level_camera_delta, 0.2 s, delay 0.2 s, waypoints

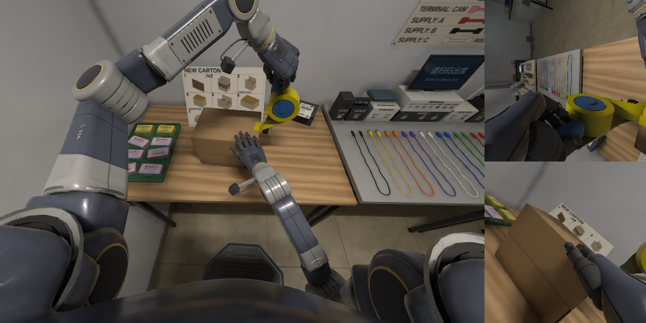R 12 531 355, -13 90 41, -28 -43 86, 32, tips 56 104 74, 27 146 94, 4 157 98, -18 147 94, -40 124 84. L 113 277 487, 18 78 60, -84 -19 51, 14, tips 24 -29 124, 24 -63 126, 3 -53 124, -11 -44 116, -20 -41 101. Base. Head 3 56. Camera 1436, 0 83 56, 100 0 0

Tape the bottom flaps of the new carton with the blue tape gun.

R500507500496500500484t499500501i500496505m501495505r501495505l500497503 L490495505501500500487t491464484i498517494m502512494r501510493l500501500 B500500500 E503497
